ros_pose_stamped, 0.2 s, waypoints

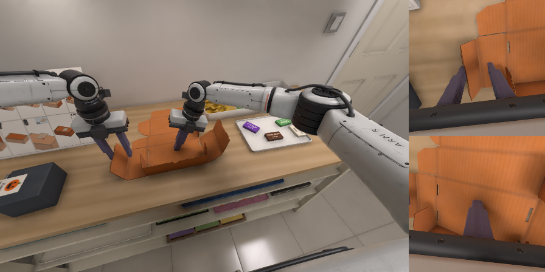R 558 6 865, 0 40 -92, 3 -92 -40, 0. L 531 203 907, 0 2 -100, 3 -100 -2, 47. Base. Camera 145 -18 1327, 69 -15 -71, -22 -98 0
right_pose: {position: {x: 0.5576, y: 0.0063, z: 0.8651}, orientation: {x: -0.979, y: -0.013, z: -0.004, w: 0.204}}
right_gripper: {position: 0.0000}
left_pose: {position: {x: 0.5309, y: 0.2028, z: 0.9067}, orientation: {x: -1.000, y: -0.017, z: 0.000, w: 0.009}}
left_gripper: {position: 0.0470}
base: {forward: 0.0000, left: 0.0000, turn_left: 0.000}

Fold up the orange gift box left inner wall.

right_pose: {position: {x: 0.5538, y: 0.0072, z: 0.8412}, orientation: {x: -0.980, y: -0.013, z: 0.005, w: 0.199}}
right_gripper: {position: 0.0005}
left_pose: {position: {x: 0.5340, y: 0.1981, z: 0.9027}, orientation: {x: -1.000, y: -0.017, z: 0.002, w: 0.005}}
left_gripper: {position: 0.0070}
base: {forward: 0.0000, left: 0.0001, turn_left: 0.001}
